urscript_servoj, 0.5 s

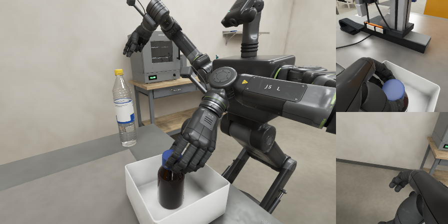R joints 163 40 -127 107 -89 111 -31, 436 -327 389, 53 -13 -84, -15 -99 7, 71, tips 15 4 124, 24 89 125, 6 89 125, -10 40 66, -21 39 59. L joints 93 49 -82 126 43 -94 135, 513 167 151, 46 -37 -81, -64 -77 -1, 38, tips 18 -22 124, 20 -76 125, 4 -75 125, -13 -69 122, -27 -71 109. Torso joints 253. Camera 679 447 384, -46 -82 -35, -86 51 -5
servoj([2.8486, 0.6983, -2.2149, 1.8688, -1.5534, 1.9402, -0.5443]) # right
rq_move(68) # right
set_thumb([0.015, 0.004, 0.124]) # right
set_index([0.024, 0.089, 0.125]) # right
set_middle([0.006, 0.089, 0.125]) # right
set_ring([-0.010, 0.040, 0.066]) # right
set_little([-0.021, 0.039, 0.059]) # right
servoj([1.6163, 0.8469, -1.4335, 2.1952, 0.7459, -1.6387, 2.3622]) # left
rq_move(154) # left
set_thumb([0.018, -0.022, 0.124]) # left
set_index([0.020, -0.076, 0.125]) # left
set_middle([0.004, -0.075, 0.125]) # left
set_ring([-0.013, -0.069, 0.122]) # left
set_little([-0.027, -0.071, 0.109]) # left
set_torso([0.253])

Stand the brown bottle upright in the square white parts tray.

set_thumb([0.014, 0.004, 0.124]) # right
set_index([0.024, 0.090, 0.125]) # right
set_middle([0.006, 0.090, 0.125]) # right
set_little([-0.022, 0.039, 0.060]) # right
servoj([1.6215, 0.8455, -1.4264, 2.1940, 0.7582, -1.6462, 2.3560]) # left
rq_move(193) # left
set_thumb([0.019, -0.061, 0.109]) # left
set_index([0.020, -0.050, 0.118]) # left
set_middle([0.005, -0.061, 0.121]) # left
set_ring([-0.013, -0.069, 0.121]) # left
set_little([-0.027, -0.070, 0.109]) # left
